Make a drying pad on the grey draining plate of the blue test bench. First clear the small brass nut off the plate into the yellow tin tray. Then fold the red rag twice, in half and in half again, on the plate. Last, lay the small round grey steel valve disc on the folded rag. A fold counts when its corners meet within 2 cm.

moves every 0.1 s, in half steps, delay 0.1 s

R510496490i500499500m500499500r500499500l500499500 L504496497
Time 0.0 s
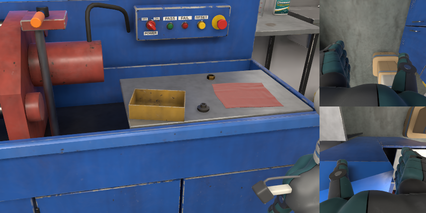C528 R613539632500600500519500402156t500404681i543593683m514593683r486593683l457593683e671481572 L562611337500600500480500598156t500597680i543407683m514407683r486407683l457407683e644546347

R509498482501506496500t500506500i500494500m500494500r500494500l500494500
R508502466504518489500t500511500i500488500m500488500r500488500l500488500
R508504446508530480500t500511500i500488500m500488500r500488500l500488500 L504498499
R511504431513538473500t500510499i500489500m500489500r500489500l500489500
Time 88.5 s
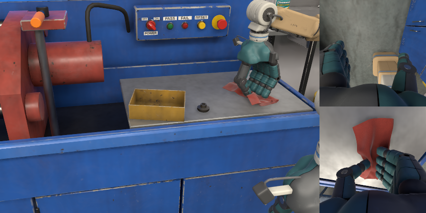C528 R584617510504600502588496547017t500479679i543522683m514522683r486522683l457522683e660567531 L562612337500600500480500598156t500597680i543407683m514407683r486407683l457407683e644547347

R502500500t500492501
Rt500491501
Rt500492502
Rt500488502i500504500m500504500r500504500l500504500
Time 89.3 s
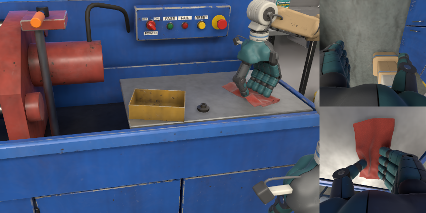C528 R584617510503600502588496547037t500467680i543530683m514530683r486530683l457530683e660567531 L562611337500600500480500598156t500597680i543407683m514407683r486407683l457407683e644547347

Rt500493501
Rt500502500i500499500m500499500r500499500l500499500
R504504499t500507499i500498500m500498500r500498500l500498500
Rt500512497i500496499m500496499r500496499l500496499
R508504500t500512497
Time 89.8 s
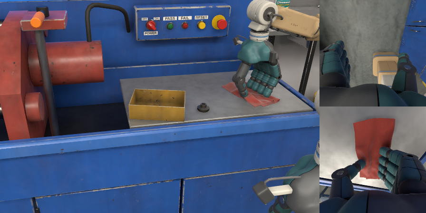C528 R584617510503600502588497547039t500465680i543529683m514529683r486529683l457529683e660567531 L562612337500600500480500598156t500597680i543407683m514407683r486407683l457407683e644547347

R511502502502498498500t500508498i500497499m500497499r500497499l500497499
R511496502t500503500i500498500m500498500r500498500l500498500
R506488501500500500500t500498502i500499501m500499501r500499501l500499501
R504482499t500497502i500500501m500500501r500500501l500500501
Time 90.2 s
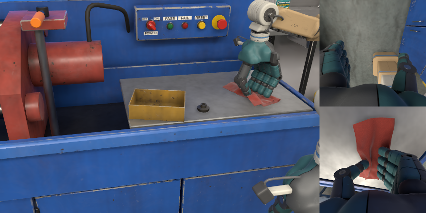C528 R585617510504600502588496548026t500474678i543526682m514526682r486526682l457526682e661567531 L562612337500600500480500598156t500597680i543407683m514407683r486407683l457407683e644547347

R504480499499500504500
Rt500494501i500505500m500505500r500505500l500505500
R504492499t500494501
hold
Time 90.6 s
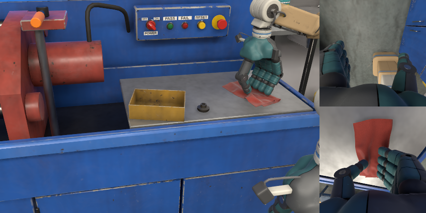C528 R585615510502600501588498547029t500472679i543527683m514527683r486527683l457527683e662566533 L562611337500600500480500598156t500597680i543407683m514407683r486407683l457407683e644547347

hold
hold
hold
R503490483t500503500i500497500m500497500r500497500l500497500
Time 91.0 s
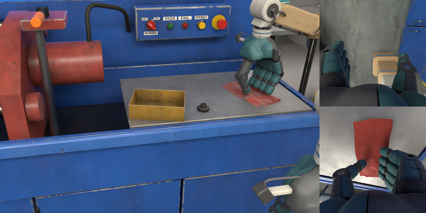C528 R585614510502600501588498547038t500467680i543531683m514531683r486531683l457531683e662566533 L562612337500600500480500598156t500597680i543407683m514407683r486407683l457407683e644547347

R502484469i500496500m500496500r500496500l500496500
R500488459
R498496460t500504499i500499500m500499500r500499500l500499500
R500508469t500501500i500499500m500499500r500499500l500499500
